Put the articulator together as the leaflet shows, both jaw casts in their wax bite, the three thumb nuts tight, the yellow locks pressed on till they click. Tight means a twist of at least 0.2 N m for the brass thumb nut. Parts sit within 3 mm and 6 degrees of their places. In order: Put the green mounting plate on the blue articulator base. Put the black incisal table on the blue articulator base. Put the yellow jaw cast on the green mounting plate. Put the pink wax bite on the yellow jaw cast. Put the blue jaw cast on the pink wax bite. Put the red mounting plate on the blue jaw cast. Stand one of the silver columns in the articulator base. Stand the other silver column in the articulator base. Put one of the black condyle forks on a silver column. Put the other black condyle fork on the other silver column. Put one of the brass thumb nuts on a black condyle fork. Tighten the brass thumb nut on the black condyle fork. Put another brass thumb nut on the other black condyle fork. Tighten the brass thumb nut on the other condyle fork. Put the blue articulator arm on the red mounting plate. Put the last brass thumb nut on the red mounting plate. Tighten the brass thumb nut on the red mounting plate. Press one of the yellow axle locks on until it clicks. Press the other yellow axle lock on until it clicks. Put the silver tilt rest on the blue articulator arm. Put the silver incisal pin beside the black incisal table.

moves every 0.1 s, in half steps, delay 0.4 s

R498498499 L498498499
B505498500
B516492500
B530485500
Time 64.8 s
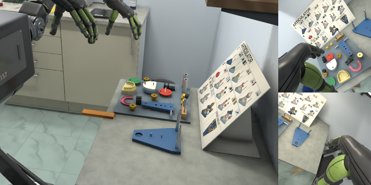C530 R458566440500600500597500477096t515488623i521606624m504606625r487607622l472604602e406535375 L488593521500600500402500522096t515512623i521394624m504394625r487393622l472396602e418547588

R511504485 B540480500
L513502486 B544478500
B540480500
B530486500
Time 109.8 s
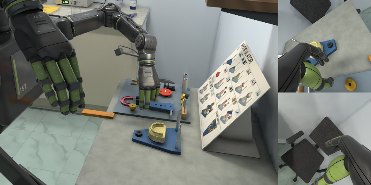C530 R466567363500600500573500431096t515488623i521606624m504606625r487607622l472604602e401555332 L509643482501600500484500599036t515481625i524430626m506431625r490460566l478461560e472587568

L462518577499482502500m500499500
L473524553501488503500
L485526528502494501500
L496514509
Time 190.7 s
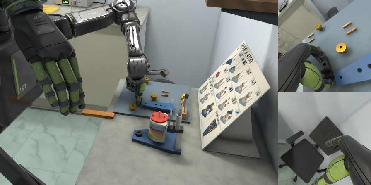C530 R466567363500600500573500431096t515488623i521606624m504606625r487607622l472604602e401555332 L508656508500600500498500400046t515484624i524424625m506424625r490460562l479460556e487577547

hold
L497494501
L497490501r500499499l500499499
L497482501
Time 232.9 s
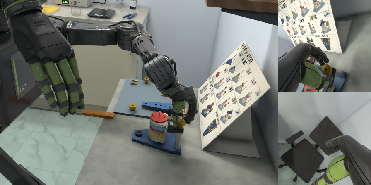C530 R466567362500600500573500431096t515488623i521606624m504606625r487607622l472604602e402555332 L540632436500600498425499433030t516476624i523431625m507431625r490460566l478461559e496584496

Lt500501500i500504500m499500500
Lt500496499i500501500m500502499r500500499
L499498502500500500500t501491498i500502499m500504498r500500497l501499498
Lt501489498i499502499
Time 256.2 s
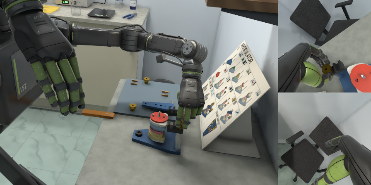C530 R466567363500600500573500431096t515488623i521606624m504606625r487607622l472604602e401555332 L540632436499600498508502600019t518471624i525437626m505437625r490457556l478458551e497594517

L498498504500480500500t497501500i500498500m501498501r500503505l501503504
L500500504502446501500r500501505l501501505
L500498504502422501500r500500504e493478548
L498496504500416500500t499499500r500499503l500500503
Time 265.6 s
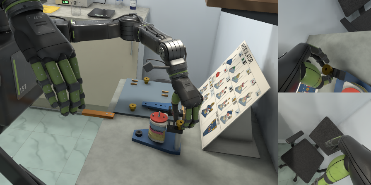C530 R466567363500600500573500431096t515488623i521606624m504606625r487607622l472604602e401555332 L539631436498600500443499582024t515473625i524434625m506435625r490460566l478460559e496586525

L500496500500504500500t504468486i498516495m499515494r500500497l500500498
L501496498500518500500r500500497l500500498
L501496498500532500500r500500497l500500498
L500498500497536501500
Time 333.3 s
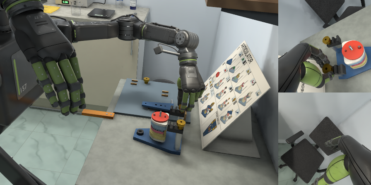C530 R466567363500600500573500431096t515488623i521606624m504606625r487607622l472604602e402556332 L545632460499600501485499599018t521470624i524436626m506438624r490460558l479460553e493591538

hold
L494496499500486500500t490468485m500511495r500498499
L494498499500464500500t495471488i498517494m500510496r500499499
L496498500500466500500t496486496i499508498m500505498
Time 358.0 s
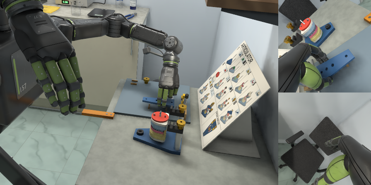C530 R466567363500600500573500431096t515488623i521606624m504606625r487607622l472604602e402556332 L531650497499600500513500599037t515479624i524428625m506426626r490458556l478458551e477597563

L495436487501502498500
L495414469e515466487
L491416445502502501500e522462473
L488432422500504500500
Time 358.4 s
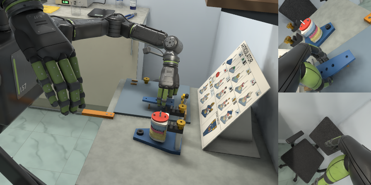C530 R466567363500600500573500431096t515488623i521606624m504606625r487607622l472604602e402556332 L531649497499600501512500599037t514480624i525429625m507427626r489457556l478458551e477596563

L485456405500506500500
L485474396500506500500
L486490394500506500500e540490433
L486494394t504468490m498517494e538490429
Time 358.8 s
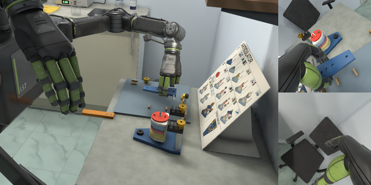C530 R466567363500600500573500431096t515488623i521606624m504606625r487607622l472604602e402556332 L530633490500600501514499599037t514480624i525429625m507427626r489457556l478458551e480590560

L486500407498504499500e530494437
L489508435e520500452
L493508463498502499500
hold
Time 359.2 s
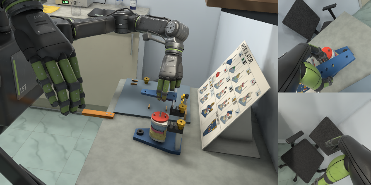C530 R466567363500600500573500431096t515488623i521606624m504606625r487607622l472604602e402556332 L527627467500600501518499598037t514480624i525429625m507427626r489457556l478458551e488587547

hold
L498498504
hold
hold
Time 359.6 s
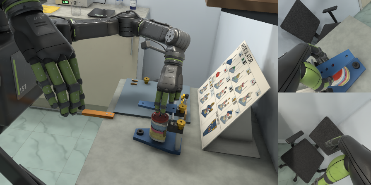C530 R466567362500600500573500431096t515488623i521606624m504606625r487607622l472604602e402556332 L525628452500600501521499598037t515480624i524428625m506427625r489457556l478458551e493586536

L499500502
L499502502503500499500
L497504501
L497504501
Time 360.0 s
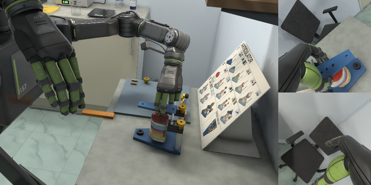C530 R466567363500600500573500431096t515488623i521606624m504606625r487607622l472604602e402556332 L525628451500600500521500598037t515480624i524428625m506427625r489457556l478458551e493587536

L498504504
L498504504i497516496
L497506501
L497508501
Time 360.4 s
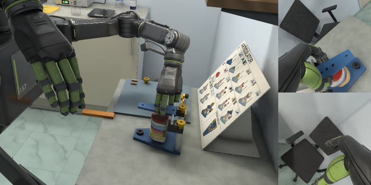C530 R466567363500600500573500431096t515488623i521606624m504606625r487607622l472604602e402556332 L525630451500600502521498598037t515480624i524428625m506427625r489457556l478458551e493587536

L499510502t503467490
L499508502
L499508502t502466489
L497508501
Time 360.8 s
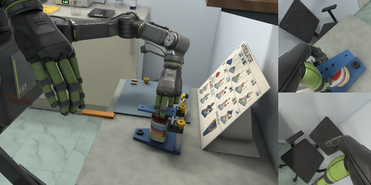C530 R466567363500600500573500431096t515488623i521606624m504606625r487607622l472604602e402556332 L525631451500600502521498598037t515480624i523428625m506427625r489457556l478458551e493588536

L497506501
hold
hold
hold
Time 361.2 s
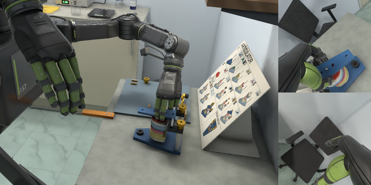C530 R466567363500600500573500431096t515488623i521606624m504606625r487607622l472604602e402556332 L525634451500600502521498598037t515480624i523428625m506427625r489457556l478458551e493589536

L498502504t501482496i500509498m500509498
Lt499500500i500501500m500501500
Lt500502500i500498500m500498500
Lt500503500i500496500m500496500
Lt500507500i500491500m500491500r500501502l500501501
Li500490500m500491500r501504504l501503503
Lt500503500i500495500m501492500r500501505l501502505
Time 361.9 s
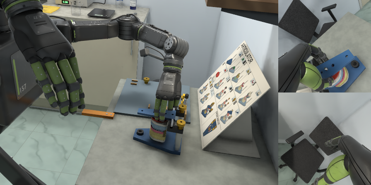C530 R466567363500600500573500431096t515488623i521606624m504606625r487607622l472604602e402556332 L525634451500600501521499598040t515482625i523428625m506426625r489457556l478458551e493589536

Li501500500m501499500r500501503
Lt500499500m500502500r500499504l500500502
Li500501500m500503500r500499503l500500502
Lr500499503
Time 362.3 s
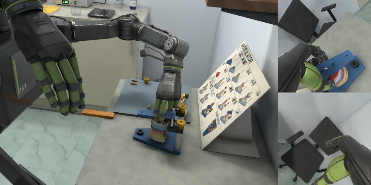C530 R466567363500600500573500431096t515488623i521606624m504606625r487607622l472604602e402556332 L525635452500600502521498598056t515488625i523418625m506418625r490460559l478461553e493590536

Lr500500502l500500502
hold
Lr500501501l501500502
L499492502r500501501
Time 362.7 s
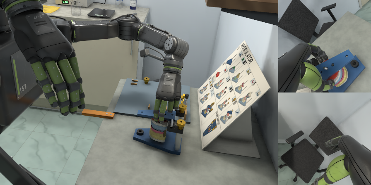C530 R466567363500600500573500431096t515488623i521606624m504606625r487607622l472604602e402556332 L525635452500600502521498598054t515488624i524419625m506419625r490458563l478461557e493590536

L499484502
L504476500
L516472499
L526480497497500501500t500488500i500512500m500512500
L530498497
L523508498t500489500i500510500m500510500
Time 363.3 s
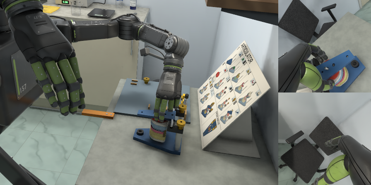C530 R466567363500600500573500431096t515488623i521606624m504606625r487607622l472604602e402556332 L525633452500600502521498598054t515487624i523419625m506419625r490459566l479461559e493589536

Lt501493498i500504499m500503499
L499498502t500497500i500502500m500502500
Lt501492498i500505499m500505499r500500499l500500499
Lt500501501i500500501m500501501r500500501l500500501
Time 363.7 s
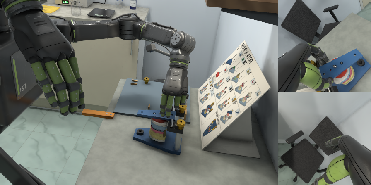C530 R466567363500600500573500431096t515488623i521606624m504606625r487607622l472604602e402556332 L531630451500600501521500598036t515479625i524428625m506428625r490460566l479461560e494588532

Lr500500501l500500501
hold
Lm500499500
Ll500500499
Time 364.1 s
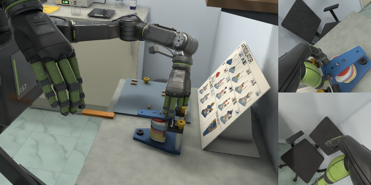C530 R466567363500600500573500431096t515488623i521606624m504606625r487607622l472604602e402556332 L532631450500600501521499598023t515472624i524434625m506433625r490460565l479461559e495589531

L499500502
L499502502e501498498
L497504501e501498498
L497506501
L498510504
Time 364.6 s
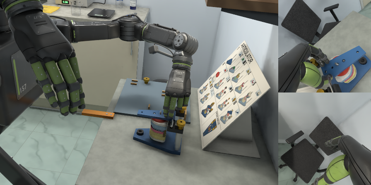C530 R466567363500600500573500431096t515488623i521606624m504606625r487607622l472604602e402556332 L532631450500600501521499598026t515474625i524433626m506433625r490459566l479461560e495589531

L498510504
L498512504
hold
hold
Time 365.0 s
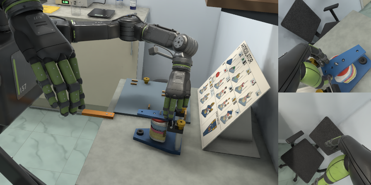C530 R466567363500600500573500431096t515488623i521606624m504606625r487607622l472604602e402556332 L532632450500600501521499598026t515474625i524433626m506433625r490460566l479461559e495589531

Li501500500
L498514504
L498516504
L498518504
Lt500499500i500499500
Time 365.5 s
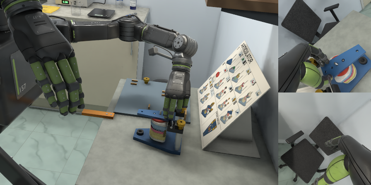C530 R466567363500600500573500431096t515488623i521606624m504606625r487607622l472604602e402556332 L532632450500600500521500598026t515474625i523433626m506433625r490460566l479461559e495589531

Lt500499499
hold
L498518504i500499500
Lt500499500
L498514504t500495500i500501500m500502500r500500499
L497504505t501493499i499502500m500503499r500500497l500500498
L497490516500494500500t501494499m500502499r500500498
L494476537500482500500t501499500i500499500m500498500l501500499
L490472564498470499500t500508501i501494500m500493501r500500501l501500501e473482571
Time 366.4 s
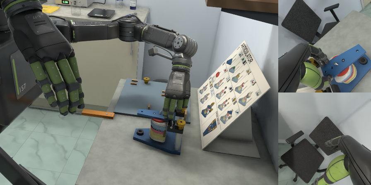C530 R466567363500600500573500431096t515488623i521606624m504606625r487607622l472604602e402556332 L532632450500600500521500598027t515475624i524433625m506433625r490460566l479461559e495589531

L483490587498458499500t499510501i501493500m500492501r500500502l500500502e454484598
L483508602500450500500
L482518604499448502500m500498500l500500501
L485522601499450502500t500501500
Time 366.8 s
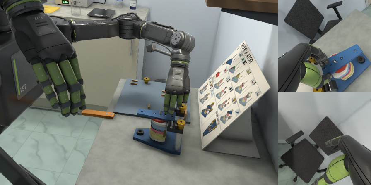C530 R466567362499600500573500431096t515488623i521606624m504606625r487607622l472604602e402556332 L532630455500600500511500599022t516471624i523433625m506434624r490460564l479461558e493588536

L484526599500450500500
L484524601500448500500
L484522601500450500500e422502563
L482524600500450500500
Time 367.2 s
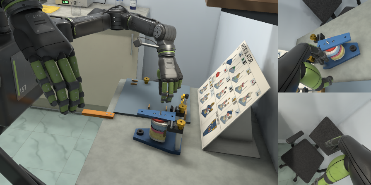C530 R466566363500600500573500431096t515488623i521606624m504606625r487607622l472604602e402556332 L528632477500600500474500597037t515479624i524427625m506427625r490460566l479461560e481587558

L482524600500450500500
L484526601501450503500
L484522599502448501500
L482522600500448500500
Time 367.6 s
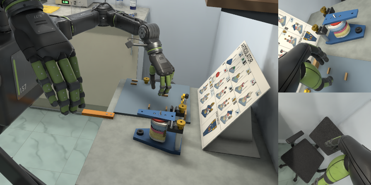C530 R466566363500600500573500431096t515488623i521606624m504606625r487607622l472604602e402556332 L525637499500600499439501579037t515479624i524427625m506427625r490460566l479461560e463589575

L484522601500450500500
L484524599502450501500
L483524596502450501500
L486520586500456500500
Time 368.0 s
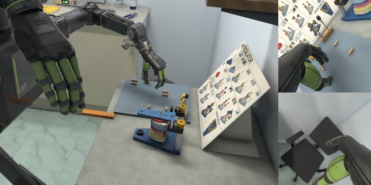C530 R466567363500600500573500431096t515488623i521606624m504606625r487607622l472604602e402556332 L521643522500600499413501550037t515479624i524427625m506427625r490460566l479461560e446591584

L489514566500466500500e464508501
L493510539502478501500
L497502516
hold
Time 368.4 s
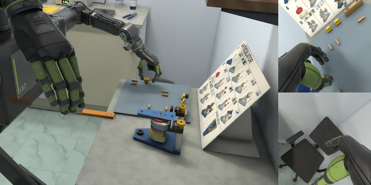C530 R466566363500600500573500431096t515488623i521606624m504606625r487607622l472604602e402556332 L517649544500600499401500513037t515479624i524427625m506427625r490460566l479461560e431592588

hold
hold
hold
L502500496
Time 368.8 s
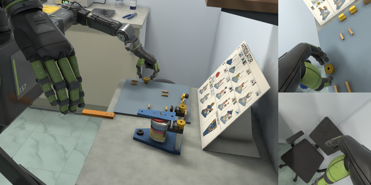C530 R466566363500600500573500431096t515488623i521606624m504606625r487607622l472604602e402556332 L516650551500600499400500500037t515479624i524427625m506427625r490460566l479461560e425593589

L503500495
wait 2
L499506497
L497514496500498500500t500494500i500505500m500506500
L499512497t500488500i500511500m500512500
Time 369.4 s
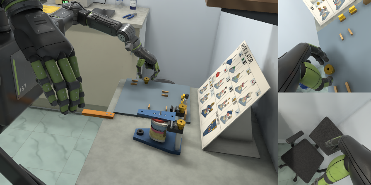C530 R466566363500600500573500431096t515488623i521606624m504606625r487607622l472604602e402556332 L517651551500600499400500500037t515479624i524427625m506427625r490460566l479461560e426593588

Li500511500
Lt501497499i499501500m500501499
L498498499t501492497i499500499m500502498r500500497l500500498
Lt501489496i499501498m500503497l501500497
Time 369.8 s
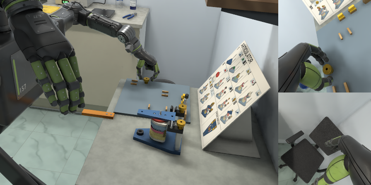C530 R466566363500600500573500431096t515488623i521606624m504606625r487607622l472604602e402556332 L516652551500600499400500500035t515478624i524429625m506429625r490460566l479461560e426593588

Lt500493498i499502499m500503498r500500497
Lt500493498i499505499m500506498r500500497l501499497
Lt500493499r500500497
Lr500500497l500500498
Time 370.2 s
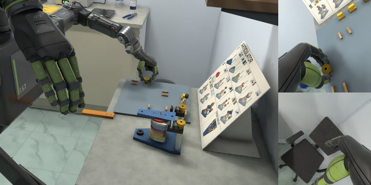C530 R466566363500600500573500431096t515488623i521606624m504606625r487607622l472604602e402556332 L516653550500600499400500499023t515472624i524434625m506434625r490460565l479461559e427593588

Li500503499m500504499r500500497l500500498
hold
Lr500499497l500499498
L501494498
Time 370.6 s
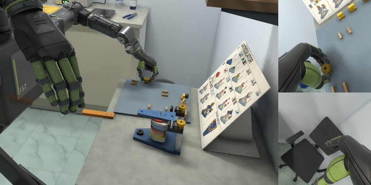C530 R466566363500600500573500431096t515488623i521606624m504606625r487607622l472604602e402556332 L516653550500600499400500499022t515471624i523435625m507434625r490460561l479460555e427593588

L499488497
L498482499r499499499l500499499
L498478499
L498480499
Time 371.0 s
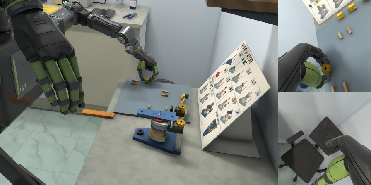C530 R466566363500600500573500431096t515488623i521606624m504606625r487607622l472604602e402556332 L516653550500600499400500499022t515471624i524435625m507434625r490459558l479460553e427593588

L501484498t500490497i499504499m499505498r500499499
L501490498t500489497m499506498
Lt500488497i499505499
Lr500499500
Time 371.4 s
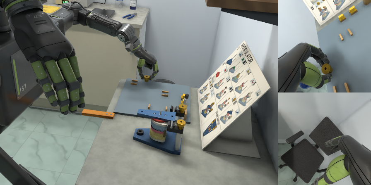C530 R466566363500600500573500431096t515488623i521606624m504606625r487607622l472604602e402556332 L516650550500600499400500499022t515471624i524435625m507434625r490458556l478459551e426593588

Lt500488497i500506499m500507498
L500496496
L501492478500494500500
L503486457500486500500
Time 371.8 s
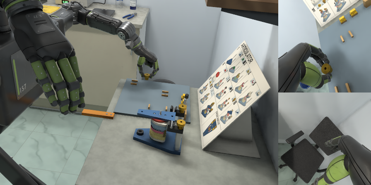C530 R466566363500600500573500431096t515488623i521606624m504606625r487607622l472604602e402556332 L517648550500600499400500499021t515471624i523434625m506434625r490458556l478458551e426593588

L505480429500476500500
L508474409500470500500
L510472399500468500500
L509472396500466500500e619484454
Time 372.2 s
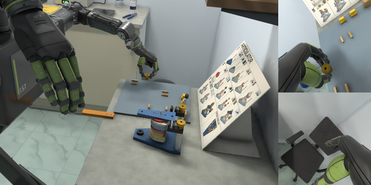C530 R466566363500600500573500431096t515488623i521606624m504606625r487607622l472604602e402556332 L517647548500600499400500498021t515471624i524435625m506434625r490457556l478458551e427593588

Re498496499 L508474398500466500500e624476439
L508472398500466500500
L507472397502466501500
L507472397500468500500
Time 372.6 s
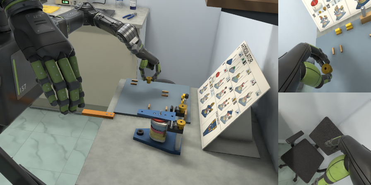C530 R466566363500600500573500431096t515488623i521606624m504606625r487607622l472604602e402556332 L518643530500600499403500477021t515471624i524435625m506434625r490457556l478458551e445592584

L506472399500468500500e592474393
L506472399499466502500e578452382
L507472397500466500500e561434374
L506472399500468500500e543430376
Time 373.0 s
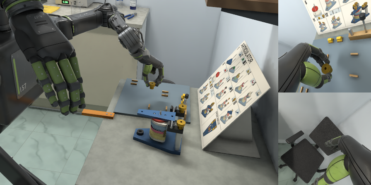C530 R466567363500600500573500431096t515488623i521606624m504606625r487607622l472604602e402555332 L520637508501600499412500453021t515471624i524435625m506434625r490457556l478458551e472587568

L506470399500468500500e527430371
L505470401500468500500e511432368
L507472401498468499500e496436368
L506474408498470499500e486450374
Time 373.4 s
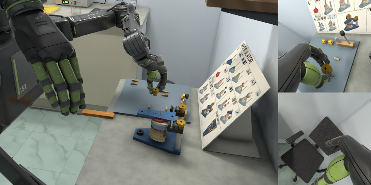C530 R466567363500600500573500431096t515488623i521606624m504606625r487607622l472604602e402556332 L522632485500600499427500432021t515471624i524435625m506434625r490457556l478458551e489578542

L503486428498476499500e490480405
L502498453498484499500e496504438
L500502480
L499500497500498500500
